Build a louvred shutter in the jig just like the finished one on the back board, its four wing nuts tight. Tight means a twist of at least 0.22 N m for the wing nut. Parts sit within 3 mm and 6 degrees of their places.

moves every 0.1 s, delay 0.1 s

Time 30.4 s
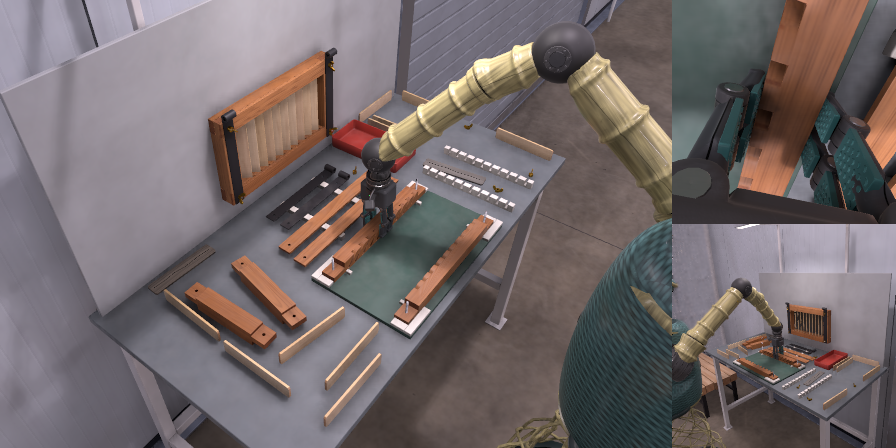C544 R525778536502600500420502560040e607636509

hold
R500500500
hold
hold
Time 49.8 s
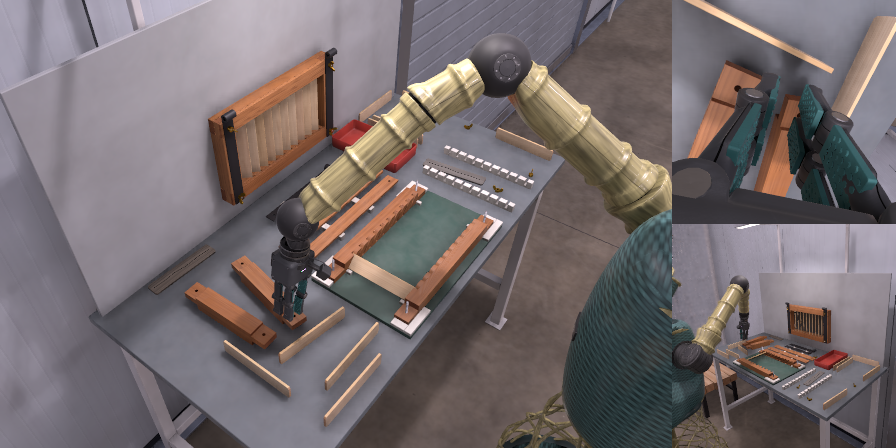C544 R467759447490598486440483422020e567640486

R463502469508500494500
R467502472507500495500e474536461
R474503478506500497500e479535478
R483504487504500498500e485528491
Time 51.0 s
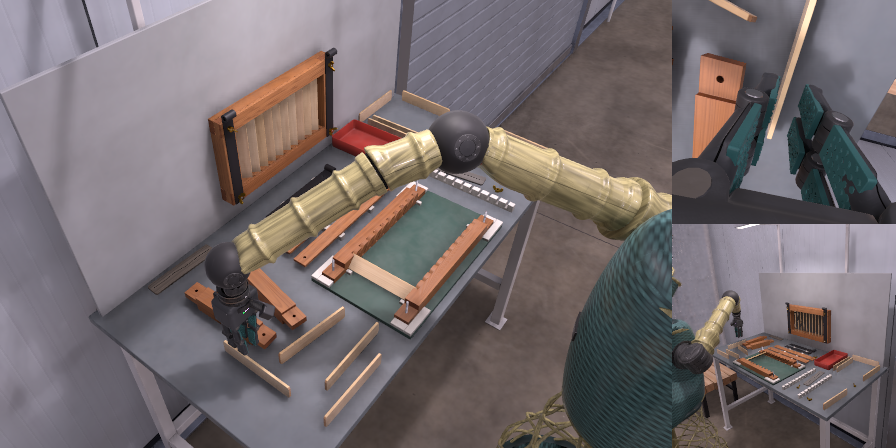C544 R448764431501600500440500420020e552663470

R499529500501500501500e493518507
R500524501
R501518500500500500500
R501510500
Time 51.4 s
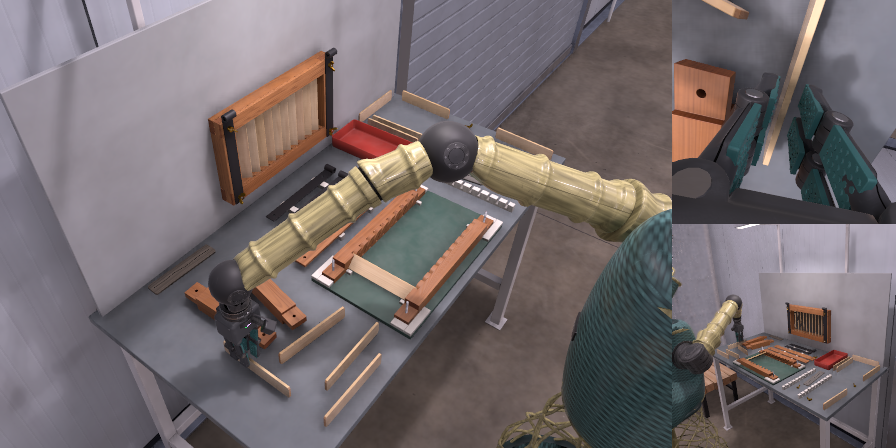C544 R448776431500600500440500420020e550669472

R500504500
hold
R500498500500500500480
R500499500
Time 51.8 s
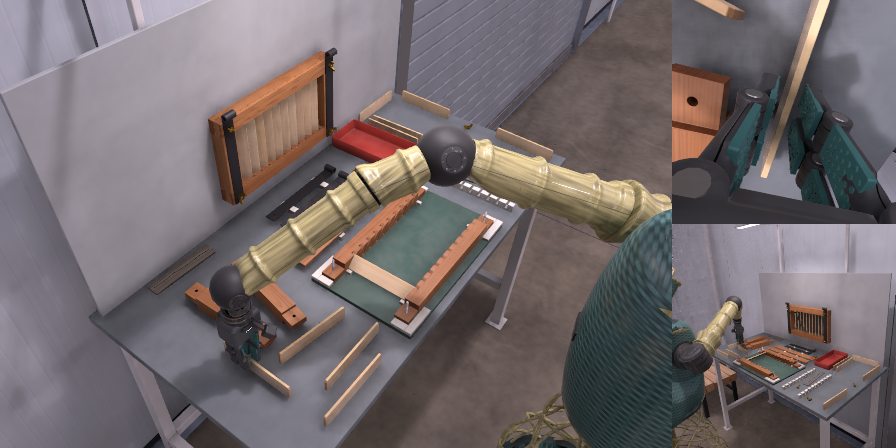C544 R448777431501600500439500420020e549670471

hold
hold
hold
hold
R500488500
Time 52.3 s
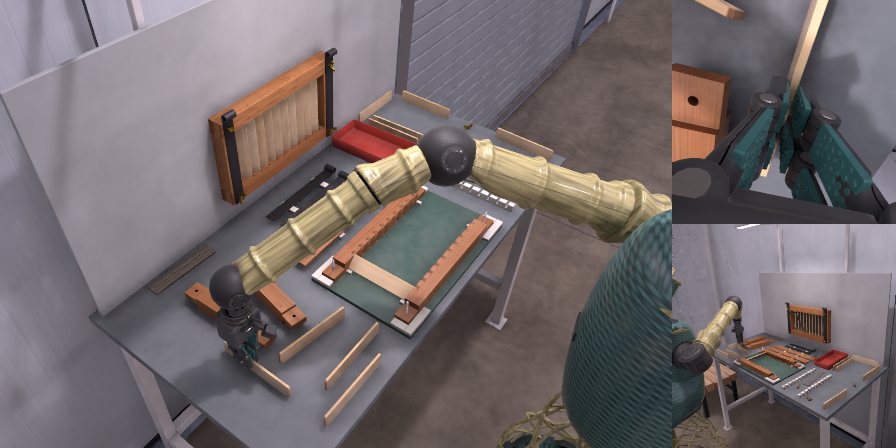C544 R448777431501600500439500420005e549670471

R501475500
R502461501
R504455503499500501500e512474508
R514460513497500502500e518466524
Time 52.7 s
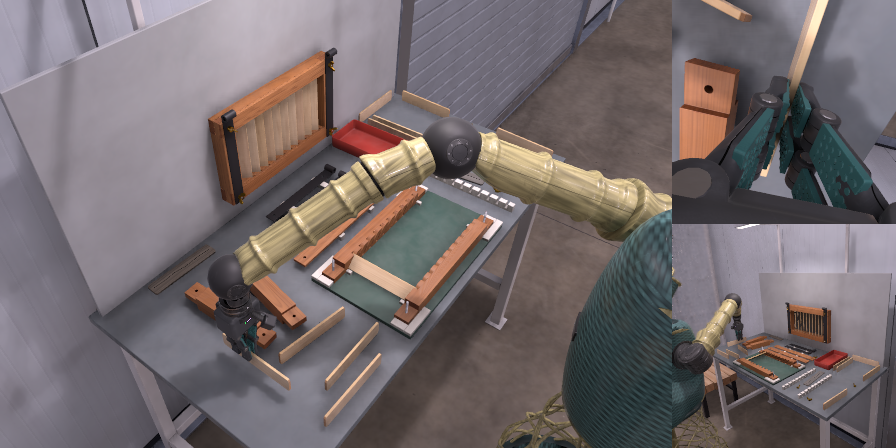C544 R448765431500600500439500420005e553661473

R525471524495500504500e525460538
R533483533493500505500e530462550
R537495535492500505500
R538501536491500505500
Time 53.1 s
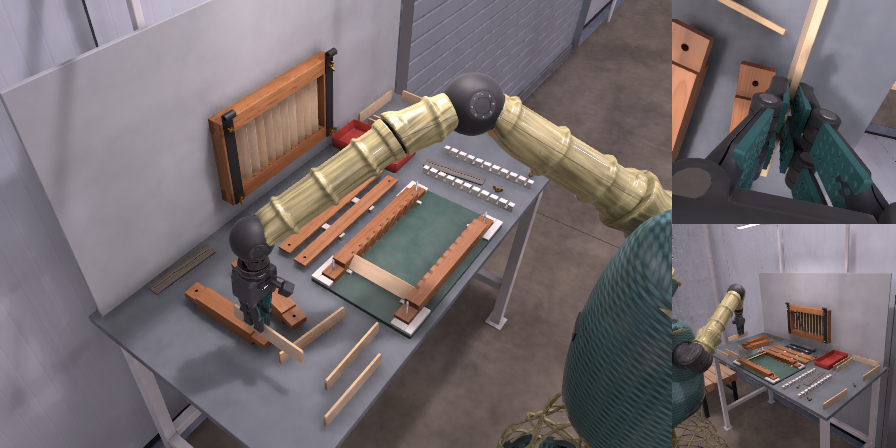C544 R459754442493599492440489421005e566644492

R538502536492500505500
R539502536492500505500e535487556
R539502536492499505500
R538501537492499505500
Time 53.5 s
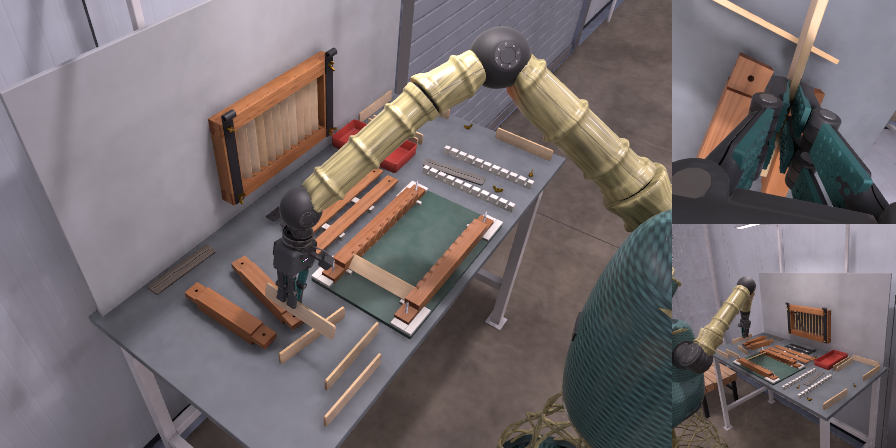C544 R476755458484597480441474423005e582637516

R538501536492500505500
R538502536492500505500e543503556
R538501537492500505500e545509556
R538502537492500505500e548512554
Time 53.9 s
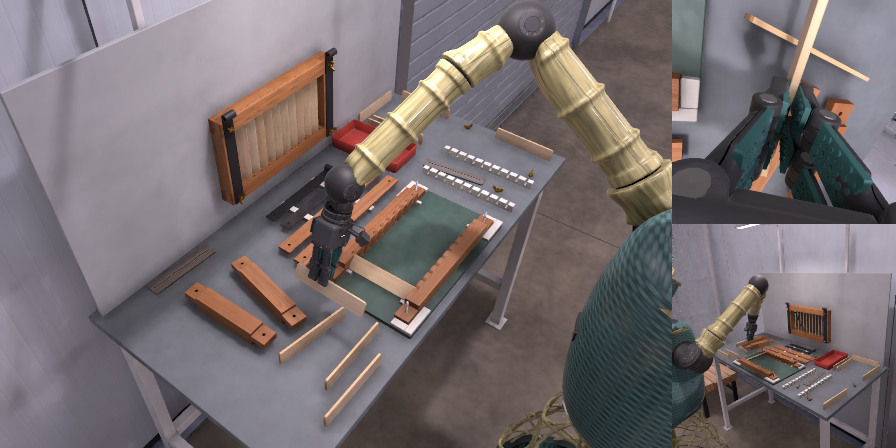C544 R493755475475592468445460427005e601637540

R538502536492500505500e550517553
R537501536493499506500e553521552
R538501536493499506500e556526550
R538501536492500505500e560531548
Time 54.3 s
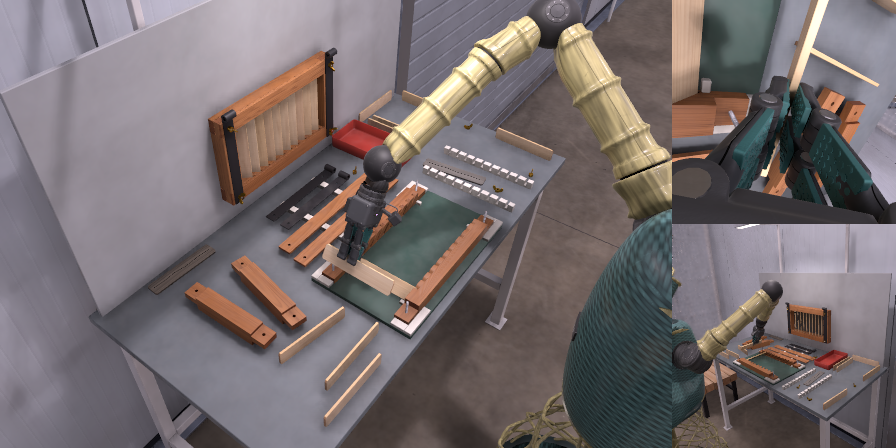C544 R510756491467585458449447432005e625646563

R538501536492500505500e562536544
R537502535493499505500
R535504533493500505500e559533529
R528512527494500504500e546529521
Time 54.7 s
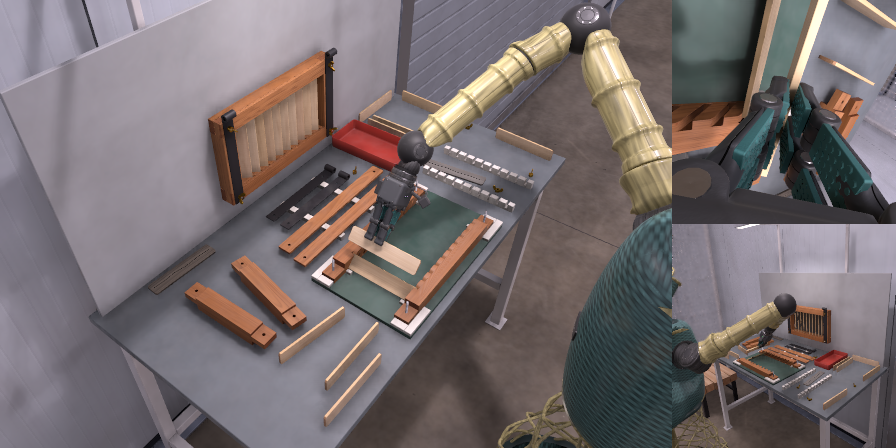C544 R526756507461576449454435439005e652661580

R520522518495499503500e528530516
R507524505e506521509
R497519496
R495510494
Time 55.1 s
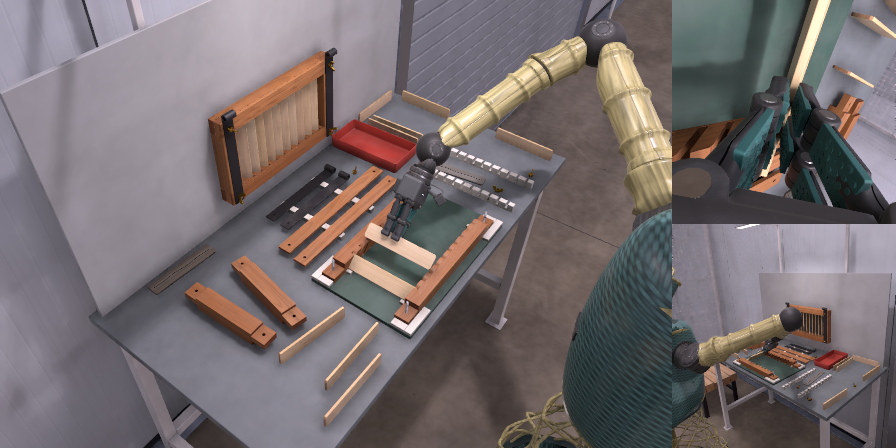C544 R533765513458571444457430443005e657670584

hold
hold
hold
R498503497500501500500
